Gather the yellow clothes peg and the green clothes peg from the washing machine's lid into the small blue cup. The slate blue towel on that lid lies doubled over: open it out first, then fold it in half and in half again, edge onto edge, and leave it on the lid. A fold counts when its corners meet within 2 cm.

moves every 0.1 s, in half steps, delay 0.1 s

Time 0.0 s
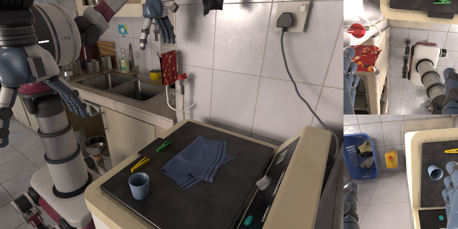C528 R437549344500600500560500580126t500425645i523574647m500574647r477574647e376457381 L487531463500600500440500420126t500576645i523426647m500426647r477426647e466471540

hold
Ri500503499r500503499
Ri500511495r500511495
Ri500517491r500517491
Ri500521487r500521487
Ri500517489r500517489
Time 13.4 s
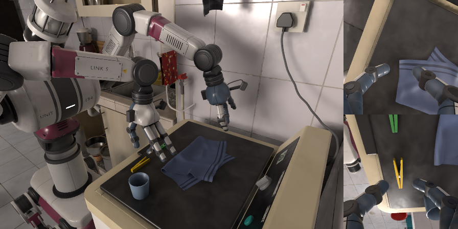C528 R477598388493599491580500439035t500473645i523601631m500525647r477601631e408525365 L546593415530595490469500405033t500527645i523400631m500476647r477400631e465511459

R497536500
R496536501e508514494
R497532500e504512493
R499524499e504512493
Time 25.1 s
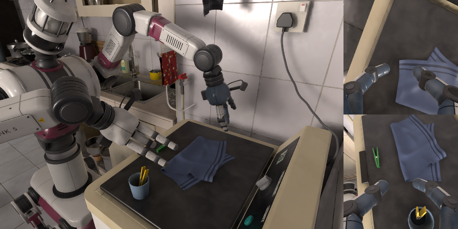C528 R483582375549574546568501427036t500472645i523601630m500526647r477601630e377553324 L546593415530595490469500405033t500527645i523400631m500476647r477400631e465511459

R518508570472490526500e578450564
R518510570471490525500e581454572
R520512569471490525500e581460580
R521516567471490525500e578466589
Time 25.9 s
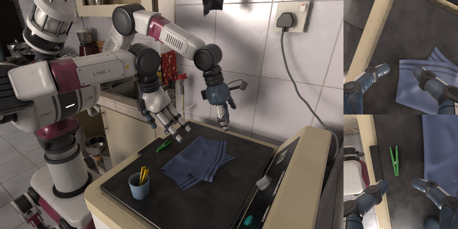C528 R491591404508599512578501438036t500472645i523601630m500526646r477601630e415538363 L546593415530595490469500405033t500527645i523400631m500476647r477400631e465511459

R518554545476496516500e551520588
R513554532482498513500e538526570
R510546518486498509500e524524548
R507536510490498504500e516522527
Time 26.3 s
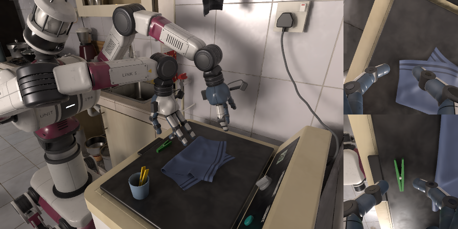C528 R493600411498600499579501439036t500472645i523601630m500526646r477601630e422542376 L546593415530595490469500405033t500527645i523400631m500476647r477400631e465511459

R503518506496500501500e507510510
Re500500503
R500500500
hold
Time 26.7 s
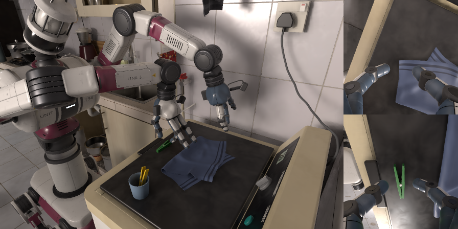C528 R494604412496600496579500439036t500472645i523601630m500526646r477601630e425544380 L546593415530595490469500405033t500527645i523400631m500476647r477400631e465511459

hold
hold
R497502500
R499508501
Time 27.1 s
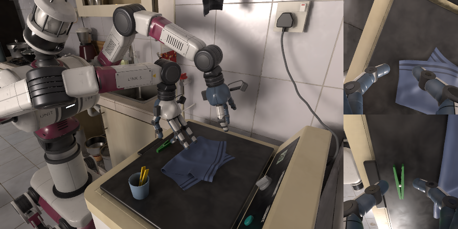C528 R494604412496600496580500439036t500472645i523601630m500526646r477601630e425545380 L546593415530595490469500405033t500527645i523400631m500476647r477400631e465511459

R500514500
R500518500
R500516500
R499514501
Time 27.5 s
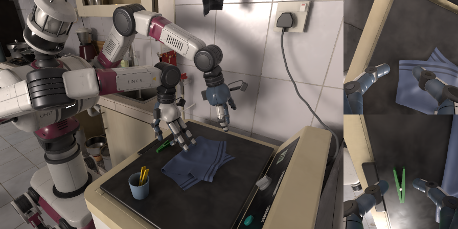C528 R494607412496600496579500439036t500472645i523601630m500526646r477601630e425546379 L546593415530595490469500405033t500527645i523400631m500476647r477400631e465511459

R499512501
R499508499
hold
R500502500
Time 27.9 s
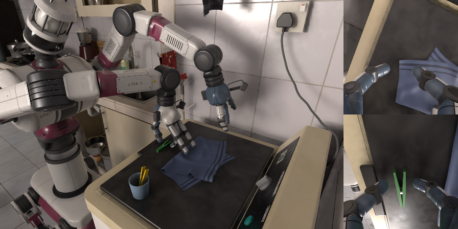C528 R494609412496600496580500439036t500472645i523601630m500526646r477601630e425546379 L546593415530595490469500405033t500527645i523400631m500476647r477400631e465511459

hold
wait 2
Rt500504500i500501499m500495500r500501499
hold
Rt500504500m500495500
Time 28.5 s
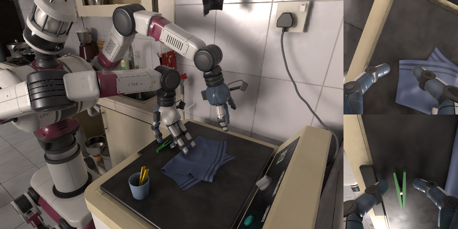C528 R494609412496600496579500439035t500473645i523601630m500525646r477601630e425546379 L546593415530595490469500405033t500527645i523400631m500476647r477400631e465511459

Rt500504500m500495500
Rt500504500m500495500
Rt500504500m500495500
Rt500504500m500495500
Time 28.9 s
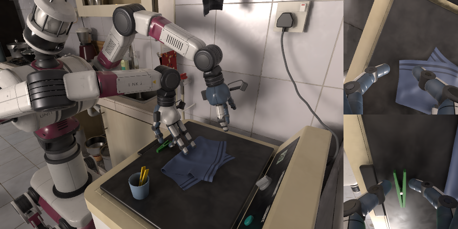C528 R494609412497600496580500439023t500478645i523601631m500519647r477601631e425546379 L546593415530595490469500405033t500527645i523400631m500476647r477400631e465511459

Rt500504500m500495500
Rt500504500m500495500
Rt500504500m500495500r500502498
Rt500504500m500495500
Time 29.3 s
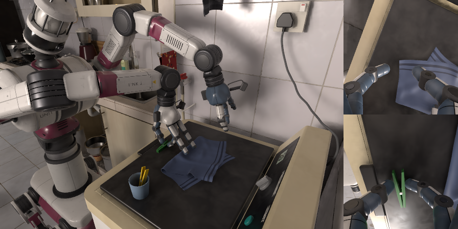C528 R494609412497600496580500439014t500482645i523601631m500513647r477601631e425546379 L546593415530595490469500405033t500527645i523400631m500476647r477400631e465511459

Rt500501500m500498499
Rt500503499i500501499m500494497r500501499
Rt500506498i500497502m500490495r500498502
Rt500507497i500494505m500489495r500495504
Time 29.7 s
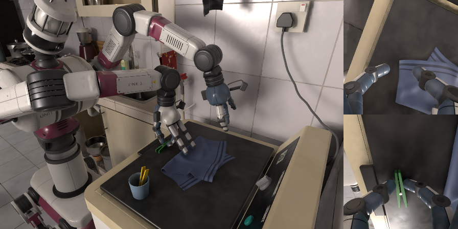C528 R494609412497600496580500439009t500484645i523601631m500510646r477600632e425546379 L546593415530595490469500405033t500527645i523400631m500476647r477400631e465511459

Rt500508497i500493505m500489496r500493505
Ri500495504r500493505
Ri500496503r500493505
Rm500488495r500493504
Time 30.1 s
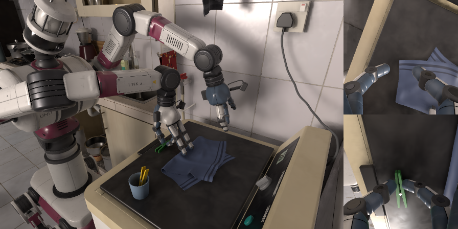C528 R494609412497600496580500439006t500485644i523590639m500509646r477592638e425546379 L546593415530595490469500405033t500527645i523400631m500476647r477400631e465511459

Rr500493504
R500490500501500499500
R500472500504500496500i500499500r500495503
R499452496511502491500
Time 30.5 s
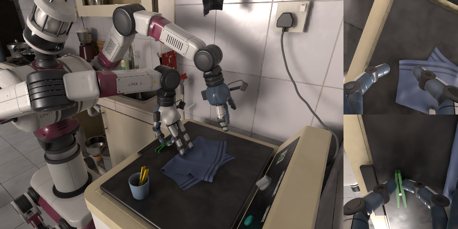C528 R494609412497600496580500439006t500485644i523590640m500509646r477585642e425546378 L546593415530595490469500405033t500527645i523400631m500476647r477400631e465511459

R497434492517504488500e475472457
R493424479521506484500i500496502r500498501e465470438
R489418462524508481500i500494503e450474419
R483424445529508478500e437480404
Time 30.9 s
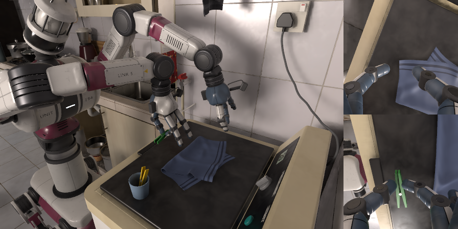C528 R493596410506600506578500437006t500485644i523587640m500509646r477581644e419540370 L546593415529595490469500405033t500527645i523400631m500476647r477400631e465511459

R477440428531508477500i500495503r500499500e429496392
R476456418529508475500i500495502
R476470418528508477500
R476476421528508477500r500498501
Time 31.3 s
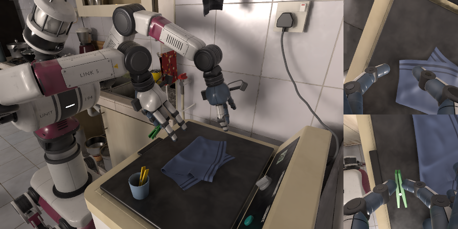C528 R489583397524594525574499433006t500485644i523581644m500509646r477580644e404538348 L546593415529595490469500405033t500527645i523400631m500476647r477400631e465511459

R476486427528508477500e419544417
R479494430528508474500
R480500431528508474500
R480500434526508473500
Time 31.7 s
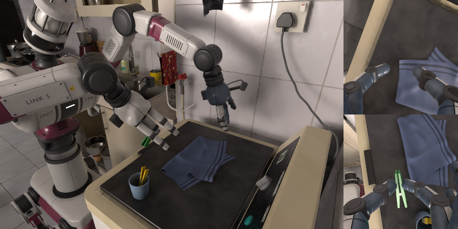C528 R485579381542581541570500428006t500485644i523578645m500509646r477578645e387546331 L546593415529595490469500405033t500527645i523400631m500476647r477400631e465511459

R478502437525508474500
R480506440525508474500e429566462
R483510442525506474500
R486510448521506476500
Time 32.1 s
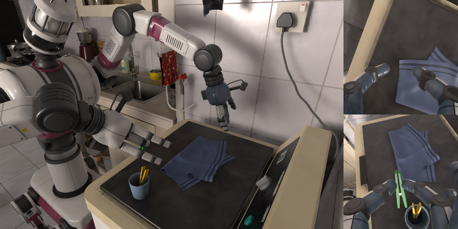C528 R480579368559562551565500424006t500485644i523578645m500509646r477578645e370558321 L546593415530595490469500405033t500527645i523400631m500476647r477400631e465511459

R486506456517506480500
R489504468514504486500
R494504477510504490500
R497504486506502494500
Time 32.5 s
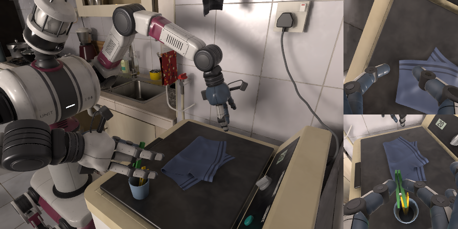C528 R478580359570546555562500422006t500485644i523578645m500509646r477578645e360568318 L546593415530595490469500405033t500527645i523400631m500476647r477400631e465511459

hold
R500500500501500499500
hold
hold
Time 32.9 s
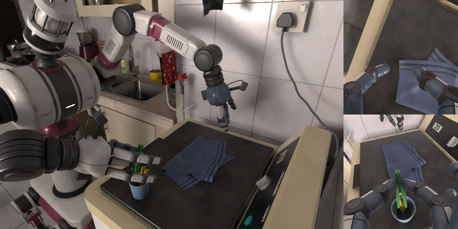C528 R477580357572542556561500421006t500485644i523578645m500509646r477578645e358570317 L546593415530595490469500405033t500527645i523400631m500476647r477400631e465511459

R500508500
R500518500
R500526500
R500532500
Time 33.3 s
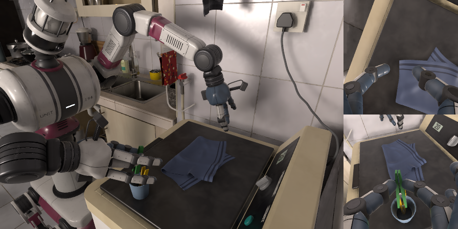C528 R477582357572542556561500421006t500485644i523578645m500509646r477578645e358571317 L546593415530595490469500405033t500527645i523400631m500476647r477400631e465511459

R500538500e500524500
R500540500
R500538500
R500530500
